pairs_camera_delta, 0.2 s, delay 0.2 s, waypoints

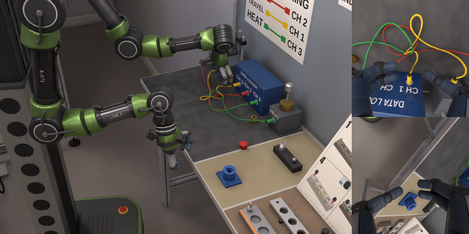R 29 125 1358, 41 51 76, 27 -86 43, 26, tips 0 -22 130, 12 21 130, -12 21 130. L 191 -146 1698, 19 79 58, -32 -51 80, 47, tips 0 33 131, 12 -31 132, -12 -31 132. Base. Camera 989, -2 -80 -60

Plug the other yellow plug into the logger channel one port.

R: position x=+0 y=+1 z=+0 rotation rx=-0.2 ry=-0.3 rz=+0.0 grip=+1 thumb thumb_x=+0 thumb_y=+0 thumb_z=+0 index index_x=+0 index_y=+0 index_z=+0 middle middle_x=+0 middle_y=+0 middle_z=+0 | L: position x=-52 y=+14 z=-17 rotation rx=+8.3 ry=+3.6 rz=-10.2 grip=+3 thumb thumb_x=+0 thumb_y=+2 thumb_z=+1 index index_x=+0 index_y=-2 index_z=+1 middle middle_x=+0 middle_y=-2 middle_z=+1 | base forward=+0 left=+0 turn_left=+0.0
